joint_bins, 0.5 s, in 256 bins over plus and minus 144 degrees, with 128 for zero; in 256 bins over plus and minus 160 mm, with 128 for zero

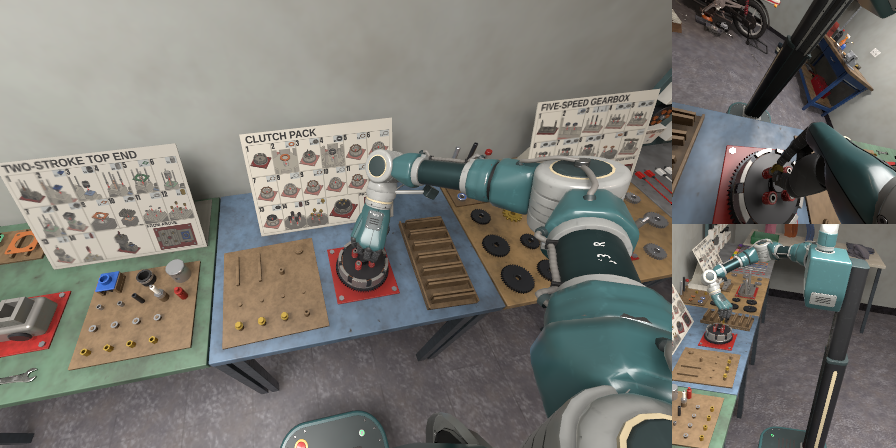R joints 75 42 -101 78 116 -84 -121, 466 -177 916, 1 -1 -100, -87 49 -2, 1, tips 15 34 125, 16 57 126, 6 45 65, -10 41 59, -21 41 53. Torso joints 815. Base. Head -11 53. Camera 127 -18 1528, 59 -11 -80, -19 -98 0

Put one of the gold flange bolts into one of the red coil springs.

127 127 128 127 128 129 127 0 128 128 128 128 128 128 128 128 128 128 128 128 128 128 128 128 128 128 128 128 128
